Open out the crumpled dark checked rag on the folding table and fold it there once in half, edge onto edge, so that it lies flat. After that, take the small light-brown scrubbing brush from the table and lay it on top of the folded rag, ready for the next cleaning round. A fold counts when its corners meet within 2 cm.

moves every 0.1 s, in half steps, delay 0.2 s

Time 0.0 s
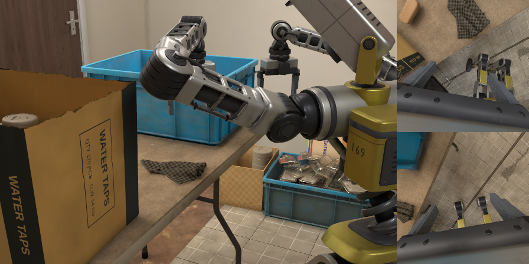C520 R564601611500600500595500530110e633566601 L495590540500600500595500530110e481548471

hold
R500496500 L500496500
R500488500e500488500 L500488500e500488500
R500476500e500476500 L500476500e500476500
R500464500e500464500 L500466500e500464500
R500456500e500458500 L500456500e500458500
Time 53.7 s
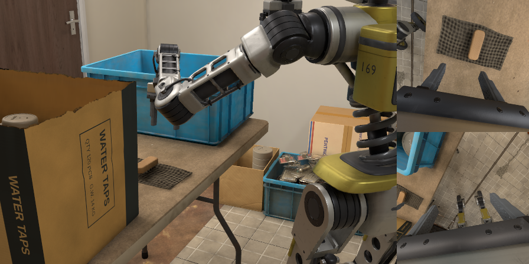C520 R564556611500600500595500530110e633521601 L473614577493599488412500548070e485576514

done
